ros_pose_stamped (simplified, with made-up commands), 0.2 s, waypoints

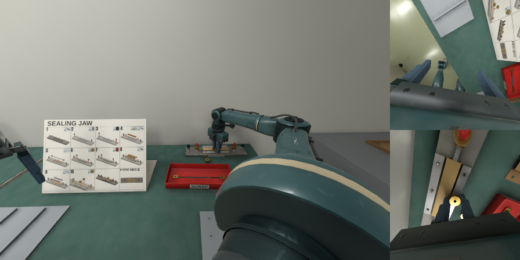R 364 -611 874, -1 -1 -100, -96 29 1, 25. L 479 43 1088, 0 0 -100, 0 -100 0, 110. Base. Head -51 28. Camera 86 -71 1310, 55 -69 -47, -78 -63 0
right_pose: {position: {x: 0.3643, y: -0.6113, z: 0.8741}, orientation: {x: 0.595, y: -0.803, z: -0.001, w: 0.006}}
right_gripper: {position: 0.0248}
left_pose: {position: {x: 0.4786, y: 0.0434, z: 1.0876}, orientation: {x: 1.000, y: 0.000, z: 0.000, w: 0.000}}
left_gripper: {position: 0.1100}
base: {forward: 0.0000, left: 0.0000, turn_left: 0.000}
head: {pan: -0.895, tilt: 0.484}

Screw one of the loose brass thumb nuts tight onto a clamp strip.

right_pose: {position: {x: 0.3643, y: -0.6113, z: 0.8741}, orientation: {x: 0.474, y: -0.881, z: -0.002, w: 0.006}}
right_gripper: {position: 0.0189}
left_pose: {position: {x: 0.4787, y: 0.0434, z: 1.0876}, orientation: {x: 1.000, y: 0.000, z: 0.000, w: 0.000}}
base: {forward: 0.0001, left: 0.0002, turn_left: 0.000}
